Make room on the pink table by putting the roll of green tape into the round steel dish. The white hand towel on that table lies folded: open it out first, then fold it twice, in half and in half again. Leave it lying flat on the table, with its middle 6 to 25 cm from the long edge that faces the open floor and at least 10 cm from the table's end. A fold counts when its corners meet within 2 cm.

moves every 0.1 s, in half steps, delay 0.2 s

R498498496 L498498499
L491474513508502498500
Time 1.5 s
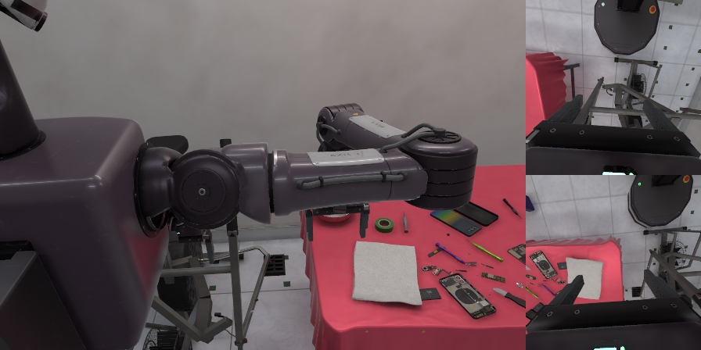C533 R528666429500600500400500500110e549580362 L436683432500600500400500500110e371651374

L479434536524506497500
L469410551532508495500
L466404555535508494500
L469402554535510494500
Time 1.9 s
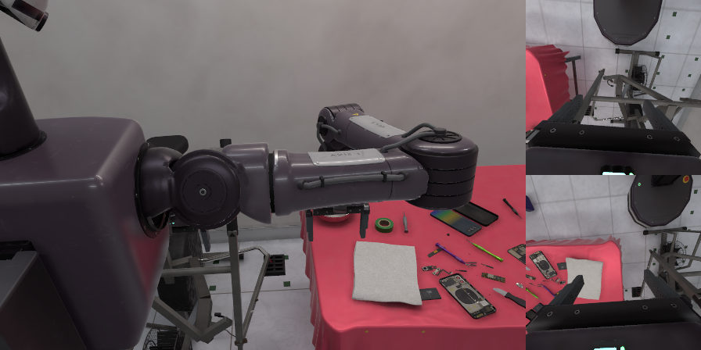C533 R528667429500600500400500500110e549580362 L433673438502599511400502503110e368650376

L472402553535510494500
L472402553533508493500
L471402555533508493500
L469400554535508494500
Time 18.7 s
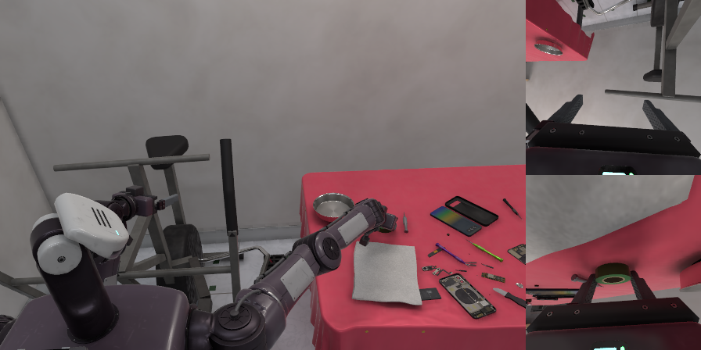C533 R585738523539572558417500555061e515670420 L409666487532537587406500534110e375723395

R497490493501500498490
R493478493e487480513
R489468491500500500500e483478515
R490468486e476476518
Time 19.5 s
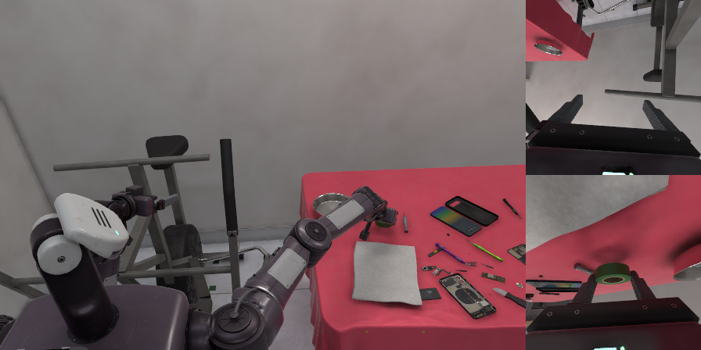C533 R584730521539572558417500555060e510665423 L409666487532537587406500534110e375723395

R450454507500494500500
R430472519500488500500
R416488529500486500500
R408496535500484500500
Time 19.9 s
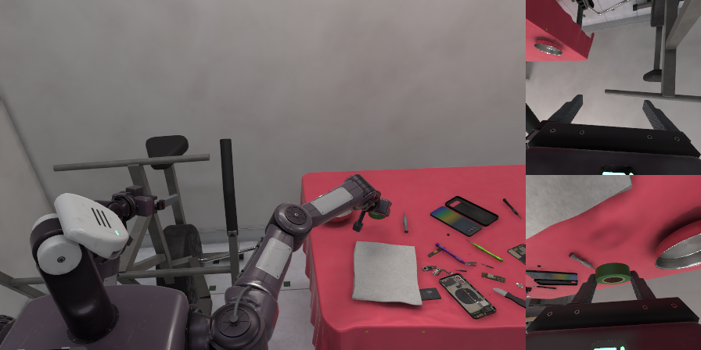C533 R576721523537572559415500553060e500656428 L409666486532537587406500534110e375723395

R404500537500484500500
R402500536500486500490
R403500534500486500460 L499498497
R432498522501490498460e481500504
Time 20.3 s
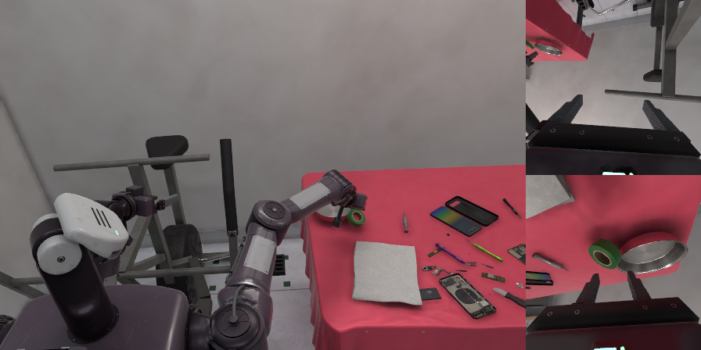C533 R556721531529572563409500542050e488655431 L409666487532537587406500534110e375723395

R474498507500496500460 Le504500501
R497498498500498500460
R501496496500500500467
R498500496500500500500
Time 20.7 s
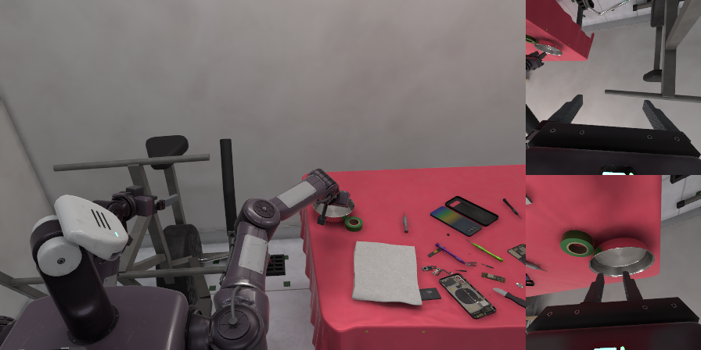C533 R545721536526572565407500537026e482654432 L409666487532537587406500534110e375724396

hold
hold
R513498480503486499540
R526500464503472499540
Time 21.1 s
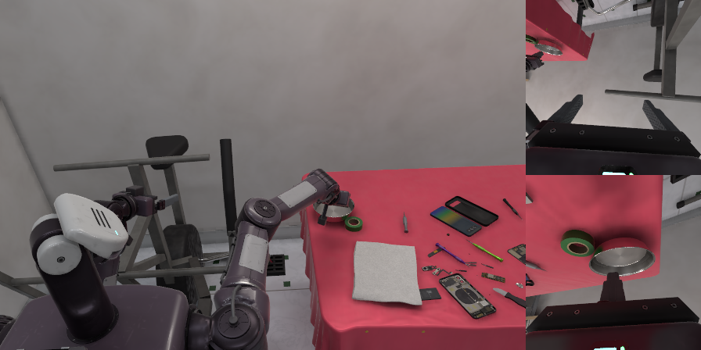C533 R545721536526572565407500537000e482654432 L409666487532537587406500534110e375723396

R535502458503466499540
R532504459504464501540
R531506460504464501540
R528508465504466501540
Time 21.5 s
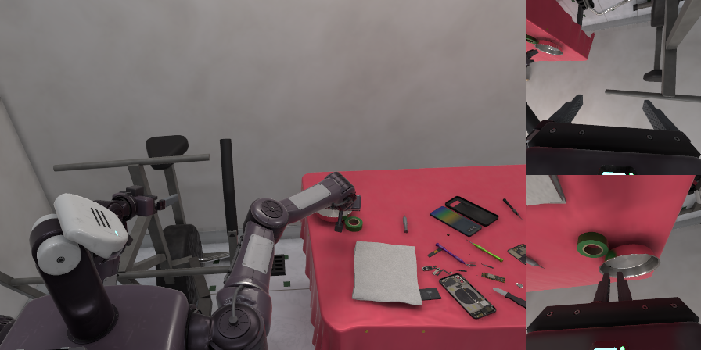C533 R551722529512570570401500517019e487654431 L409666486532537587406500534110e375723396

R524514475504470501534
R516524487503476499500
R509526497503482499500
R513516506504488498500
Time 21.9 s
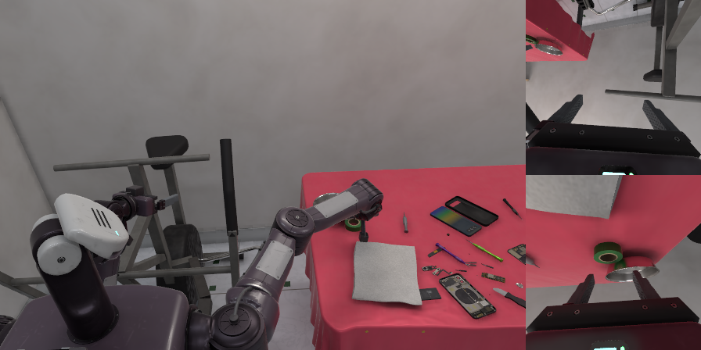C533 R557726523495568573400500493075e502659428 L409666486532537587406500534110e375723396

R507514507504492498500
R494526498502494501500
R488526499501496503500e497524498
R491516503e482516510
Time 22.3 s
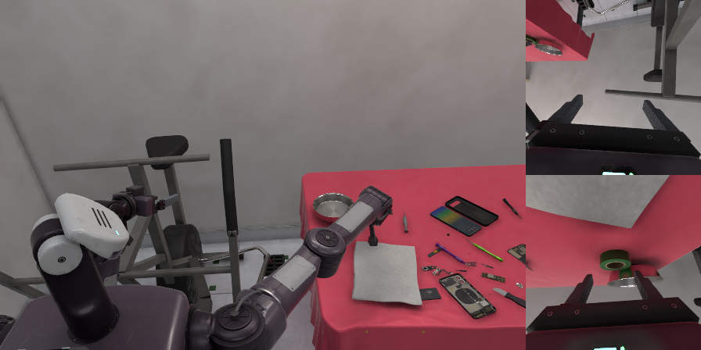C533 R560731525489567574401501484075e518668418 L409666486532537587406500534110e375723395

R489510505e494514501
R496514502
R496512502
R493506500
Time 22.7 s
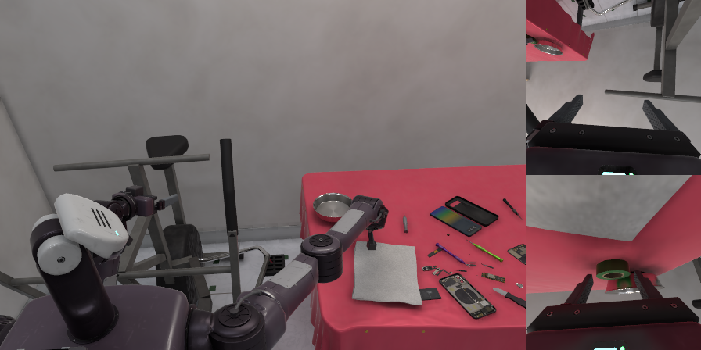C533 R559736527487567573401500483075e518672417 L409666487532537587406500534110e375723395

hold
R496496495
hold
hold
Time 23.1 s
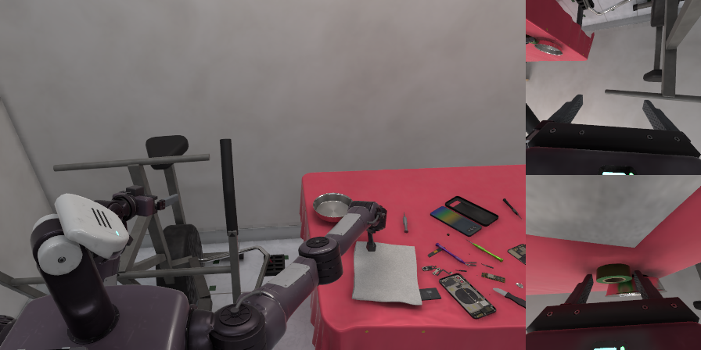C533 R559738527487567573401500483075e517674418 L409666487532537587406500534110e375723396

R494496494500500500460
R494496494500500500460
R494496494500500500460
hold
R496494495500500500460
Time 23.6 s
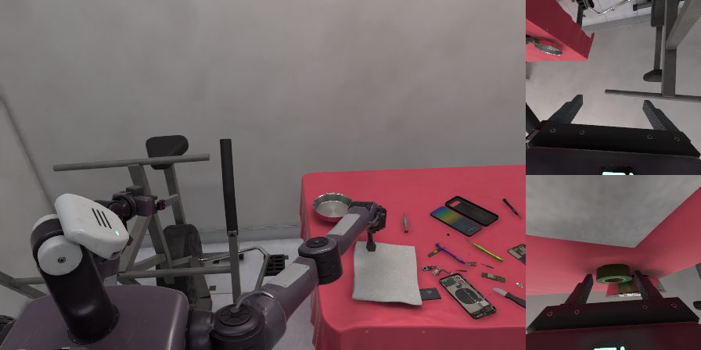C533 R559738528487567573401500483075e517674418 L409666487532537587406500534110e375723396

R496494495500500500490
R496494492501500498490
R503480485501500498490e477498516
R508458477e455492532
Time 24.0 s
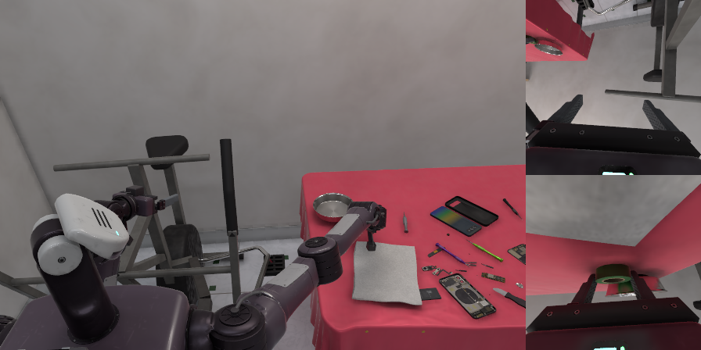C533 R559738528487567573401500483060e517674418 L409666487532537587406500534110e375723396

R504440476500506500500
R499434483498516499500
R491438499498522499500
R482450512500526500500
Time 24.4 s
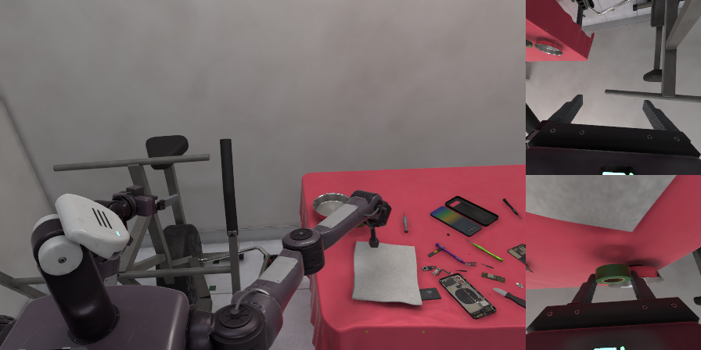C533 R561729524490567574401500487060e508672424 L409666487532537587406500534110e375723396

R468470527500528500500
R456490538500530500500
R449498545500530500500
R449500545500530500500
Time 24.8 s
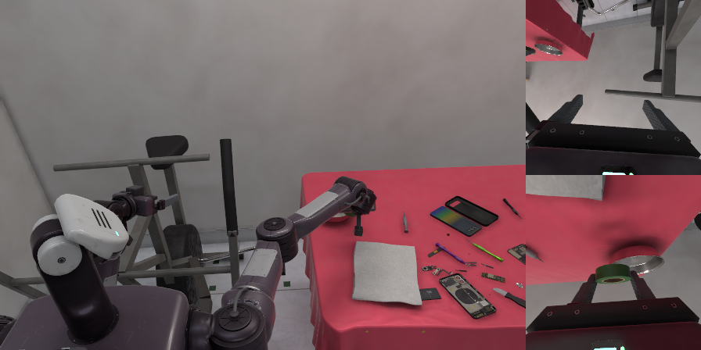C533 R556721529505567574400500506060e493667430 L409666486532537587406500534110e375723396

R449502545501530498500
R450502543501530498500
R464500529500520500500
R486496507
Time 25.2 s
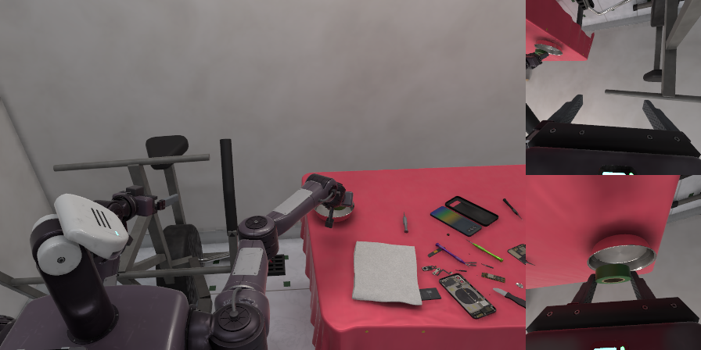C533 R545722539522567571404500529060e481667432 L409666487532537587406500534110e375723396

hold
hold
hold
hold
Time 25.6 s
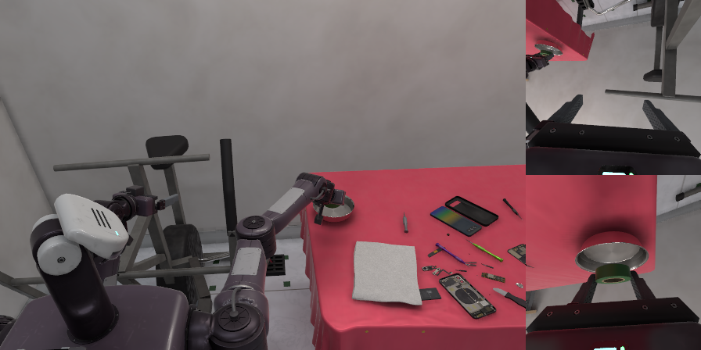C533 R542722542526567570406500535060e480666432 L409666486532537587406500534110e374723396

R498498499
hold
R499498497
hold
R498498496
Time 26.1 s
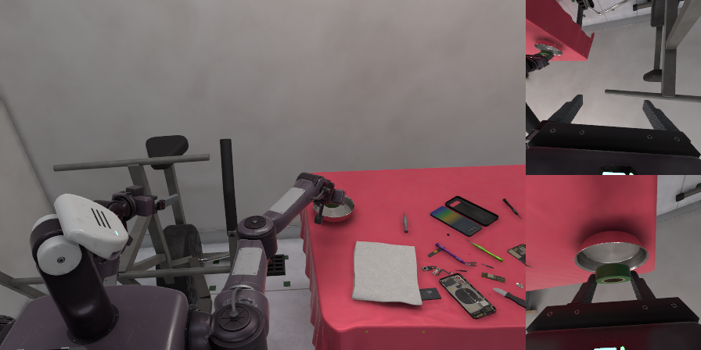C533 R542722542526567570406500535060e481667432 L409666487532537587406500534110e375723396

hold
R498504499
R502524504
R503540507
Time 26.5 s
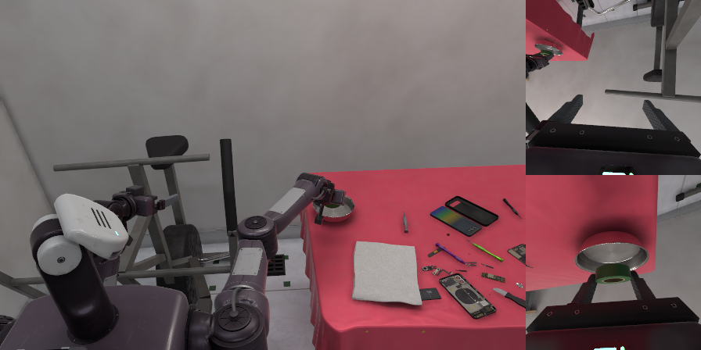C533 R542722543526567570406500535060e481667432 L409666487532537587406500534110e375723396

R504538505
R499528502
R498516499
R496510495
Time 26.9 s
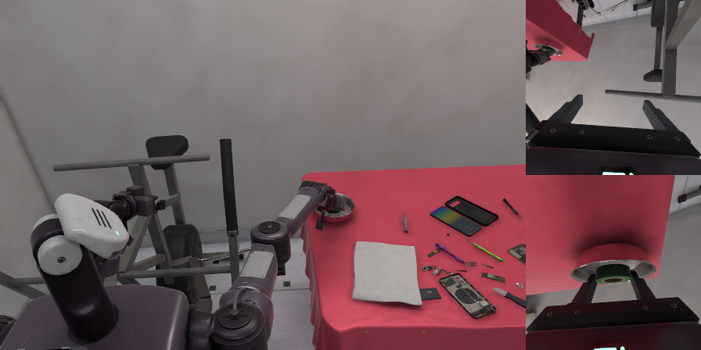C533 R544731545526567569406500535060e489670431 L409666487532537587406500534110e375723396

R497508493
R497506493500500500516
R498502492
hold
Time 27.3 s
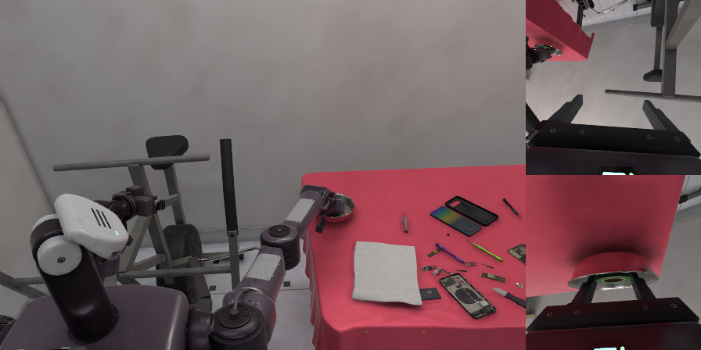C533 R543734545526567570406500535060e494672429 L409666487532537587406500534110e375723396

hold
hold
hold
hold
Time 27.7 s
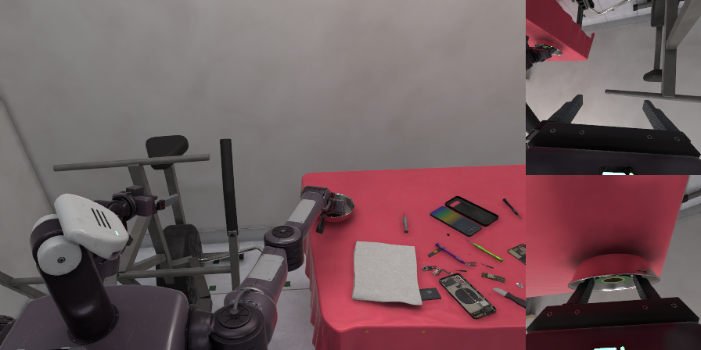C533 R544734545526567569406500535076e497672428 L409666487532537587406500534110e375723396

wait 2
R494478487
R492460480
R487448477501500498500
R492450473500502500500e447476508
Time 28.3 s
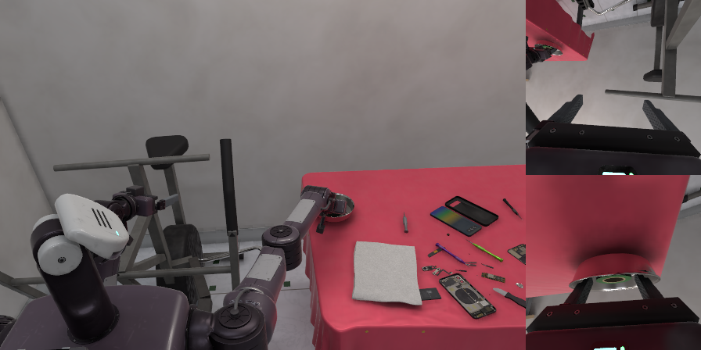C533 R544733545525567569406500535076e492672430 L409666487532537587406500534110e375723396

R499454466499506502500e453470505
R503458459498512503500e462478503
R508470455494522508500e473480501
R514482454494530513500
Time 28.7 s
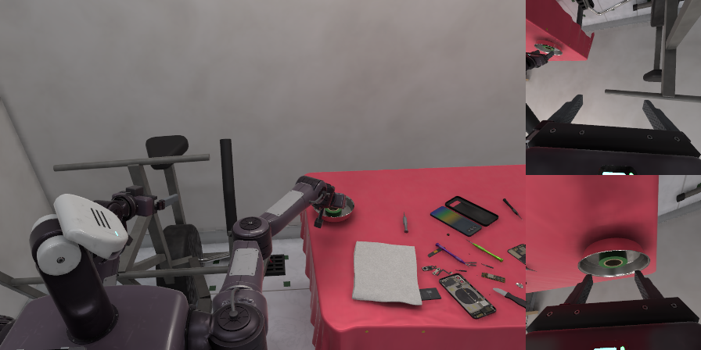C533 R542723539527567569407499536076e476666432 L409666487532537587406500534110e374723396

R516490453494532513500
R518494452494532513500
R518496452494532513500
R516498451492532512500
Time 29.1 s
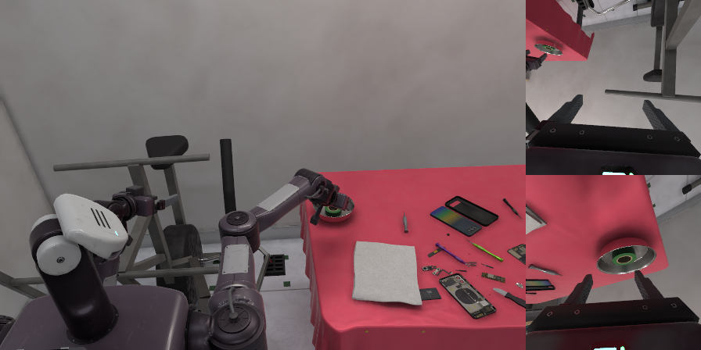C533 R545719529534572561416494554076e470662433 L409666487532537587406500534110e374723396

R519496450492532512500
R519496450494532513500
R520496448493532514500
R517496449493532514500
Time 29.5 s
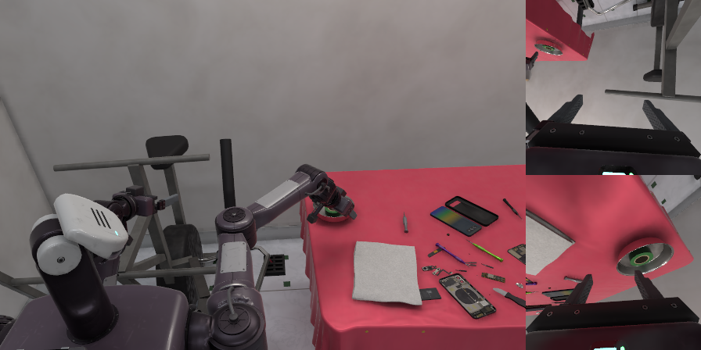C533 R549718519540578548433490573076e469659433 L409666487532537587406500534110e374723396

R516496451494532513500
R516496451494532513500e520476499
R516496451494532513500
R514496449494532513500
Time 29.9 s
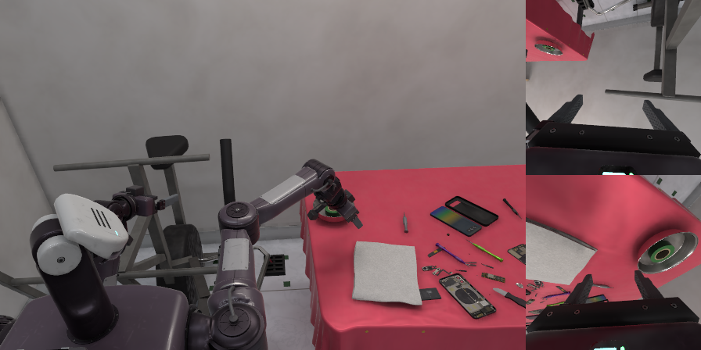C533 R554718508541584534454487588076e471656433 L409666487532537587406500534110e375723396

R515496448492532512500
R514496449494532513500
R514496449494532513500
R514496449493532514500
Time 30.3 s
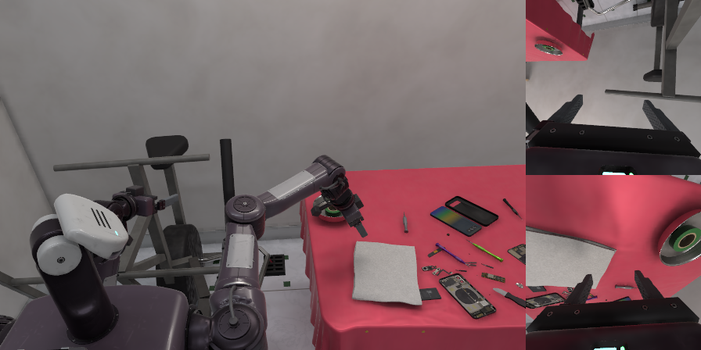C533 R557718498540590520478488597076e476651432 L409666487532537587406500534110e375723396

R514496449493532514500
R514496449494530513500
R513496451494530513500
R511496457493526510500e544480488
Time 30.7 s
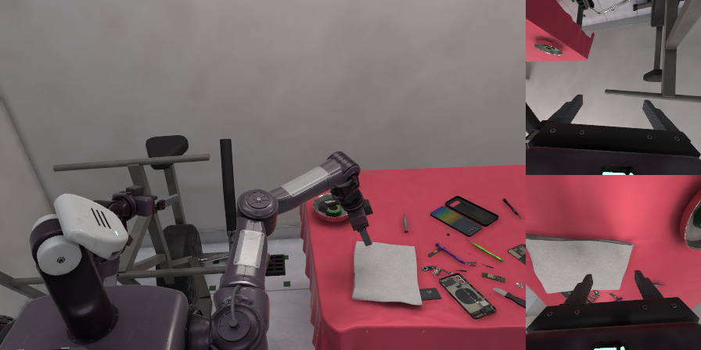C533 R561717487533594506504492600076e484647431 L409666487532537587406500534110e375723396

R504496476497514505500e527484492
Re511500498
R497498498500500500500
hold
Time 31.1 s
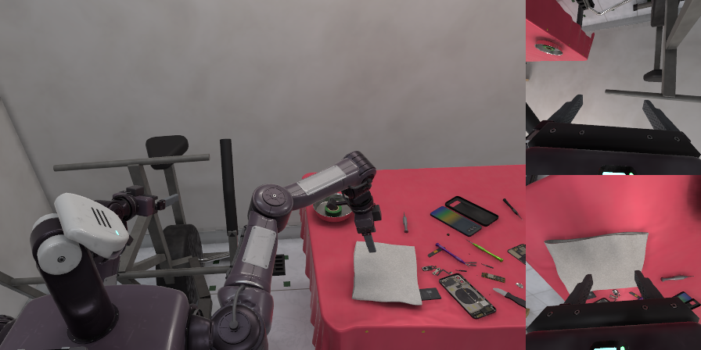C533 R564717479526596498522496598076e490643429 L409666486532537587406500534110e375723395

R498498496
hold
hold
R497532483497502501500
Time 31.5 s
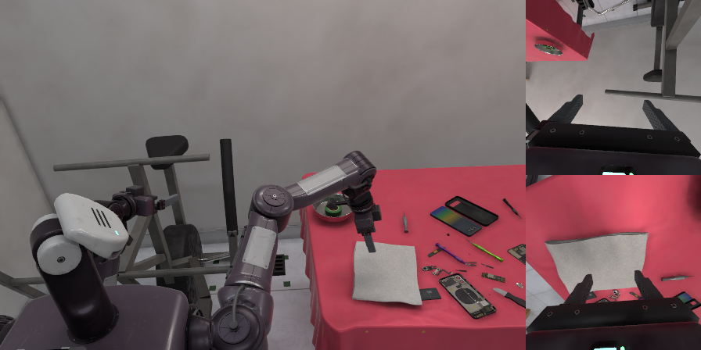C533 R563717479526596497522497598076e490643429 L409666487532537587406500534110e375723395

R497564472
R497570472497500501500
R497556476497500501500
R497542483497500501500
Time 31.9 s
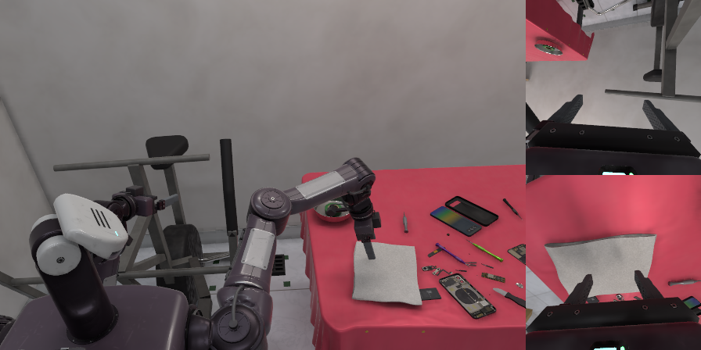C533 R563724476526597496523498597076e489647430 L409666486532537587406500534110e375723395

R497532491
R496526495
R498520496
hold
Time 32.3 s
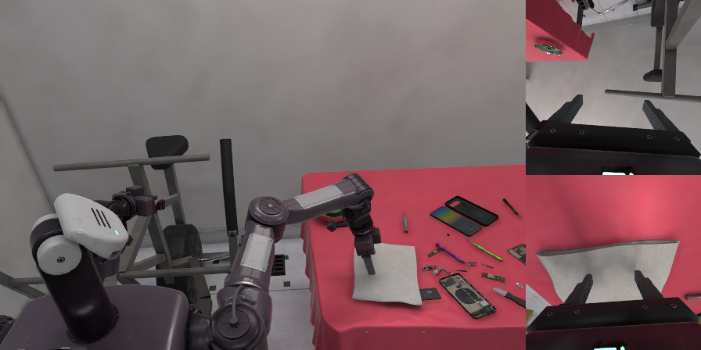C533 R563735473525597494523500597076e488653431 L409666486532537587406500534110e375723396

R499500497
hold
hold
hold
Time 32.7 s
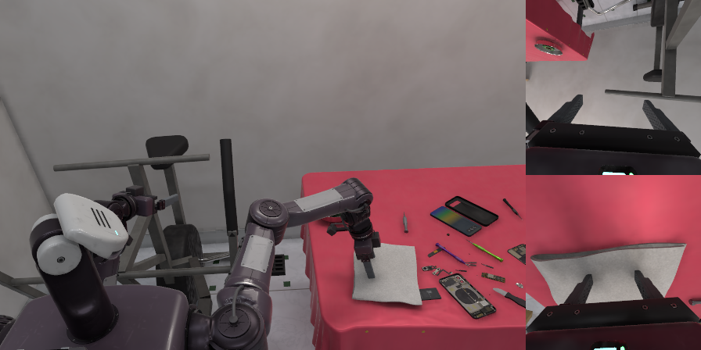C533 R563738473525597494523500597076e488654431 L409666486532537587406500534110e375723395

R499500497
R499502497
hold
R499502497
hold
R498502496
R485502490500496500500
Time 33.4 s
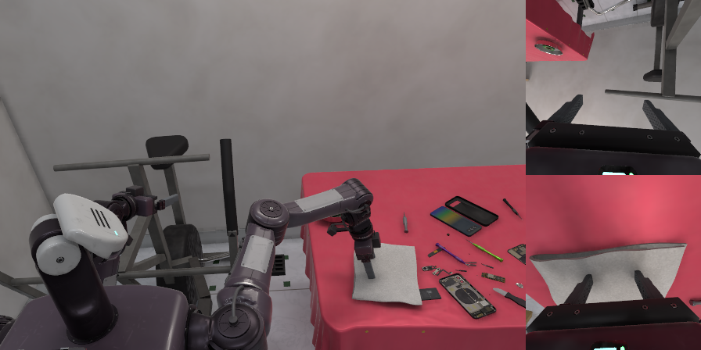C533 R563738473525597494523500597076e488655431 L409666486532537587406500534110e375723396

R472504484500492500500
R466506480500492500500
R464506479498492499500
R464510479497490501500
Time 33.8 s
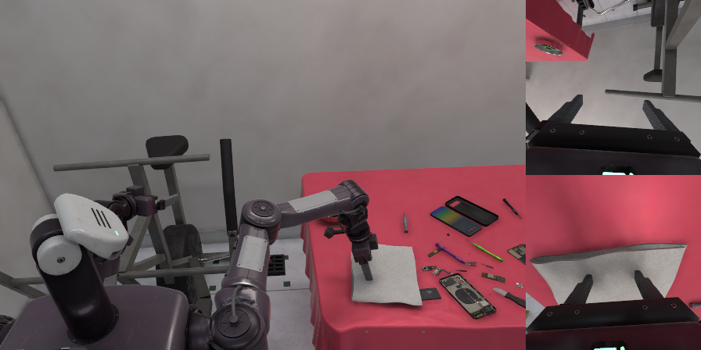C533 R560738471526597495519499598076e483655432 L409666487532537587406500534110e375723396

R467512481499490502500
R477510487
R487510491
hold
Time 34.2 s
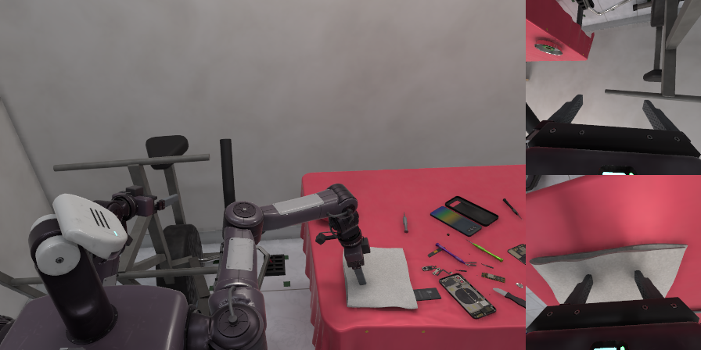C533 R554738468527596497513499599076e473656433 L409666486532537587406500534110e375723396

R493510496
R498496499500500500500
R497480498499500502500
R495462504499498502490
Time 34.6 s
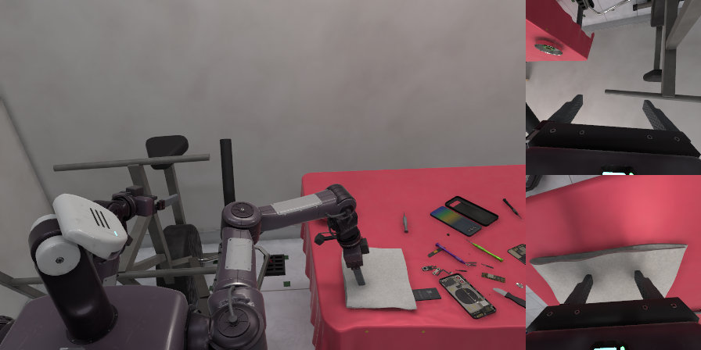C533 R553738468527596497513500599076e472656433 L409666486532537587406500534110e375723396

R499448523502498501490
R502444544504500501480
R507448565
R509452580504500501478
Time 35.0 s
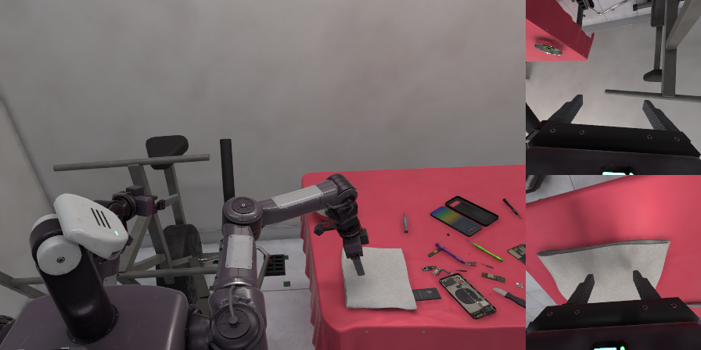C533 R553730471526597498512499599066e473652432 L409666486532537587406500534110e375723396

R511454581e600474482
R508458575504498501500e609480473
R506466549e580492476
R501482517504500501500e535502490
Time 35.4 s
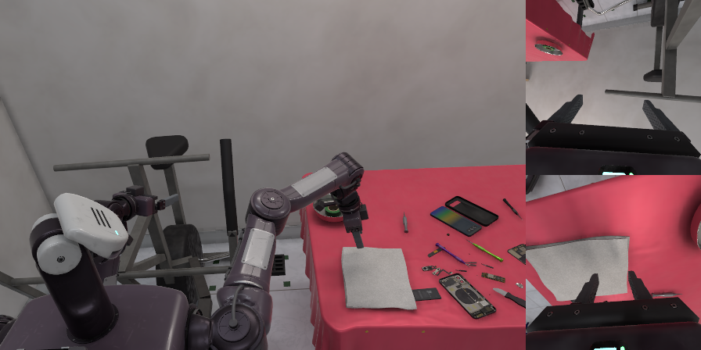C533 R556721488525597499512498599046e489646430 L409666487532537587406500534110e375723395

R496494502
hold
hold
hold
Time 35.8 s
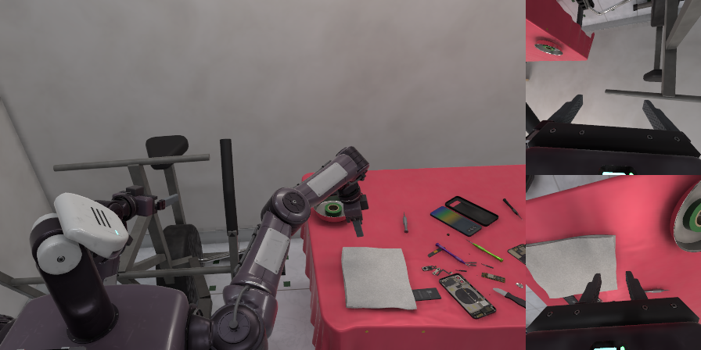C533 R557717493525597501512496599044e499645427 L409666486532537587406500534110e375723395

hold
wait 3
R496498495
hold
hold
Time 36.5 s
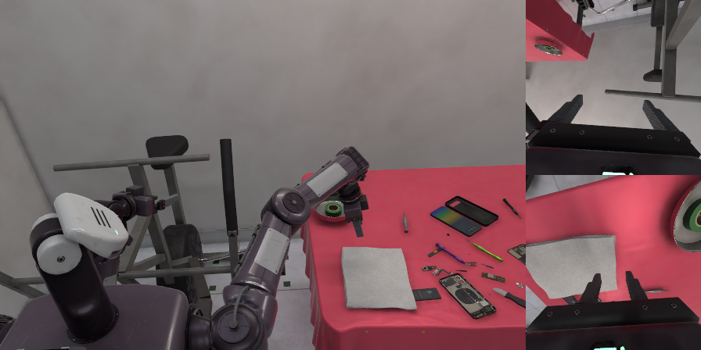C533 R557717493525597501512495599044e499645427 L409666487532537587406500534110e375723395

R497498493
hold
R499500494
R513522494498500499500
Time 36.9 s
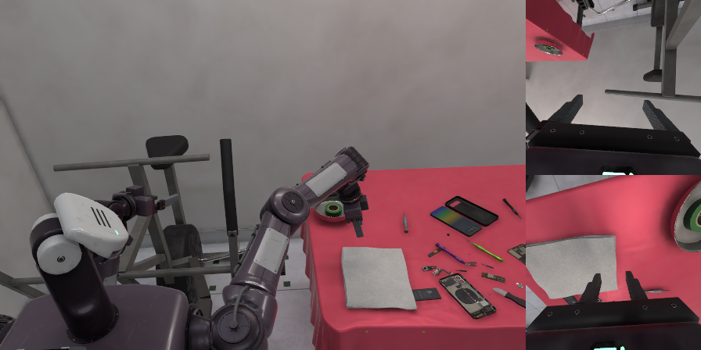C533 R557718493525597501512495599044e498645427 L409666487532537587406500534110e375723395

R530548491496502499500
R539562488494502501500
R541560489
R530546491498502499500
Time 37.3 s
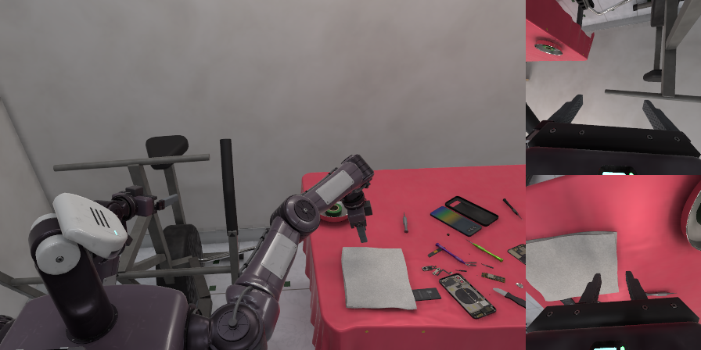C533 R561725492525597499513498599044e504649426 L409666487532537587406500534110e375723395

R517532492
R506526494500500500500
R502526494e500516500
R499522494e495510504
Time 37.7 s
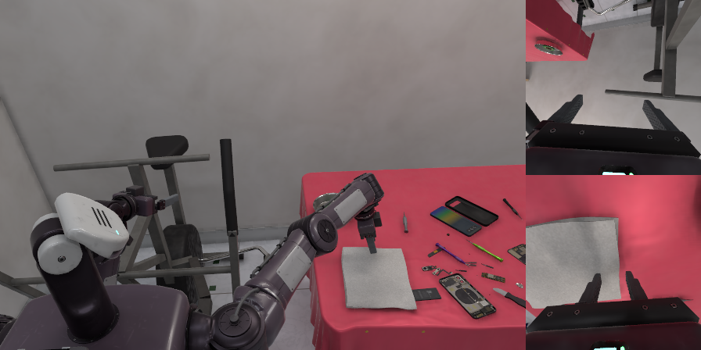C533 R568735491525597497514500599044e513659422 L409666487532537587406500534110e375723395

R496516495e495508504
R495508497e497508501
Re500508500
R496508495
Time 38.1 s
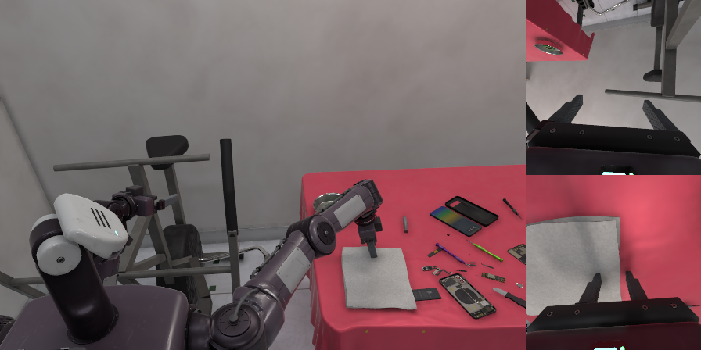C533 R568739491525597497514500599044e513660422 L409666486532537587406500534110e375723395

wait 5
R496506495
hold
hold
R496506495500500500460
R495506497500500500460
R496506495502500501460
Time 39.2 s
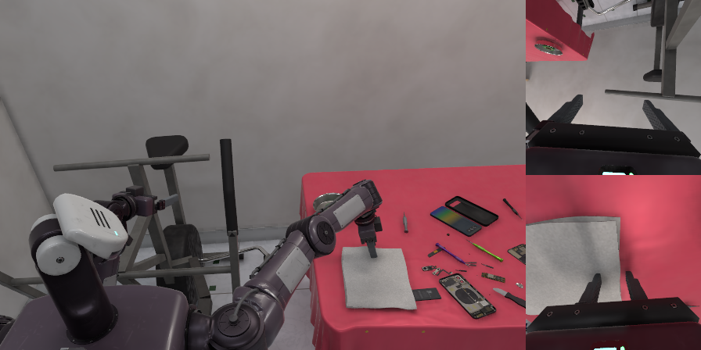C533 R568739491525597497514500599044e512660422 L409666486532537587406500534110e375723395

R498506496502500501460
R497506498502500501490
R498506496502500501492
R497506498500500500493
